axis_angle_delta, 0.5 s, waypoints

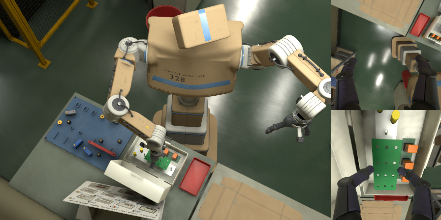R 401 -135 123, -1 0 -100, -91 41 1, 51, tips 0 -34 146, 0 33 146. L 378 377 516, 0 0 -100, 0 -100 0, 126, tips 0 75 146, 0 -74 147. Base. Camera 882 -36 1718, -43 -5 -90, -8 100 -1

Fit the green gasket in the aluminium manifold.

right position: 0.2 0.2 -4.6; rotation: 0.47 -0.88 0.04 1.0; gripper: 3.6; thumb: 0.0 0.4 0.0; index: 0.0 -0.7 -0.1
left position: 0.0 -0.2 0.0; rotation: 0.77 -0.55 -0.33 0.1
base: 0.0 0.0 0.0
